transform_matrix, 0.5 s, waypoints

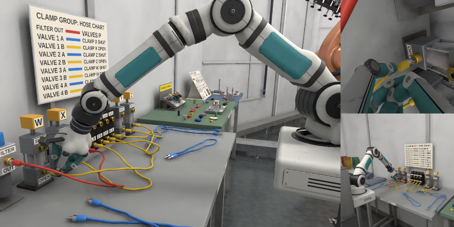R 748 294 66, 50 9 -86, 44 -89 16, 22, tips 0 -14 147, -20 6 93, 15 21 146, -10 14 147, 12 4 125. Base. Camera 159 806 393, 40 -89 -22, -91 -41 1
matrix: 0.751 0.436 0.495 0.748 0.457 -0.885 0.086 0.294 0.476 0.162 -0.864 0.066; gripper: 0.022; thumb: 0.000 -0.014 0.147; index: -0.020 0.006 0.093; middle: 0.015 0.021 0.146; ring: -0.010 0.014 0.147; little: 0.012 0.004 0.125
base: 0.000 0.000 0.000

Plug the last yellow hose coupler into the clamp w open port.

matrix: 0.751 0.436 0.496 0.748 0.457 -0.885 0.086 0.294 0.477 0.162 -0.864 0.056; thumb: 0.000 -0.015 0.147; little: 0.012 0.004 0.124
